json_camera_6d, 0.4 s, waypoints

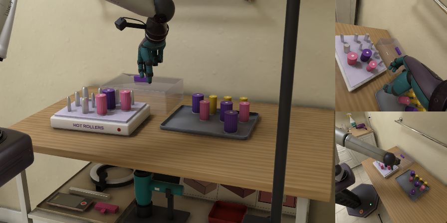R -62 -107 1267, 0 94 33, -26 -32 91, 48, tips 15 15 124, 24 78 125, 6 78 125, -10 40 66, -21 39 59. Base. Camera 488, -2 -94 -34
{"arm": {"position": [-0.062, -0.107, 1.267], "rotation": [-0.967, 0.087, -0.242, -0.257, -0.317, 0.913], "gripper": 0.048, "thumb": [0.015, 0.015, 0.124], "index": [0.024, 0.078, 0.125], "middle": [0.006, 0.078, 0.125], "ring": [-0.010, 0.040, 0.066], "little": [-0.021, 0.039, 0.059]}, "base": [0.000, 0.000, 0.000]}

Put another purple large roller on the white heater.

{"arm": {"position": [0.099, -0.085, 1.231], "rotation": [-0.999, 0.002, 0.043, 0.039, -0.336, 0.941], "gripper": 0.047, "thumb": [0.015, 0.015, 0.124], "index": [0.024, 0.078, 0.125], "middle": [0.006, 0.078, 0.125], "ring": [-0.010, 0.041, 0.065], "little": [-0.021, 0.039, 0.059]}, "base": [0.000, 0.000, 0.000]}
